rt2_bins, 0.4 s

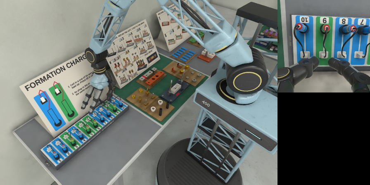R 372 -524 72, 5 16 -99, 99 10 7, 17, tips 0 -22 176, 30 124 158, 0 19 178, -30 125 157. Base. Camera 779 184 915, -48 -52 -70, -74 67 1

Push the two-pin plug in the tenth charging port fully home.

0 116 121 133 128 128 128 226 128 128 128 128 128 128 128 128 128 128 128 128 128 128 128
